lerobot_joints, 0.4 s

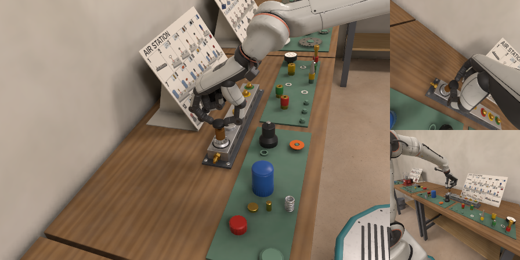R joints -14 6 95 -25 50 6, 665 141 94, -1 0 -100, 100 1 -1, 14, tips 24 42 154, 25 90 156, 9 64 90, -14 60 80, -31 59 72. Torso joints 249. Base. Camera 396 801 598, 38 -72 -58, -92 -37 -13
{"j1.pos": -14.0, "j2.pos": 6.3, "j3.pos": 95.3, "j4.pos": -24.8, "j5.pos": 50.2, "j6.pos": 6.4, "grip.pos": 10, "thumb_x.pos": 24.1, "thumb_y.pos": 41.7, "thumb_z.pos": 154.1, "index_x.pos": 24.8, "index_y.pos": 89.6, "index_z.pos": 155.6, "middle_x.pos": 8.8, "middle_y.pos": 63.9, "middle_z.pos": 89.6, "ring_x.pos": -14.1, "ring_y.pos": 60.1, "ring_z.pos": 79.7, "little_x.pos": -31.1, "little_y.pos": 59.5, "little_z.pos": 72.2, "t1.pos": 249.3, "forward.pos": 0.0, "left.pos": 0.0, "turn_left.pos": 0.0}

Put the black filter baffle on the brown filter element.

{"j1.pos": -14.2, "j2.pos": 6.1, "j3.pos": 96.0, "j4.pos": -25.1, "j5.pos": 49.6, "j6.pos": 7.2, "grip.pos": 0, "thumb_x.pos": 25.0, "thumb_y.pos": 50.2, "thumb_z.pos": 151.1, "index_x.pos": 25.9, "index_y.pos": 82.1, "index_z.pos": 152.7, "middle_x.pos": 8.8, "middle_y.pos": 64.0, "middle_z.pos": 89.6, "ring_x.pos": -14.3, "ring_y.pos": 60.5, "ring_z.pos": 79.6, "little_x.pos": -30.6, "little_y.pos": 59.5, "little_z.pos": 72.1, "t1.pos": 249.3, "forward.pos": -0.1, "left.pos": -0.2, "turn_left.pos": 0.0}
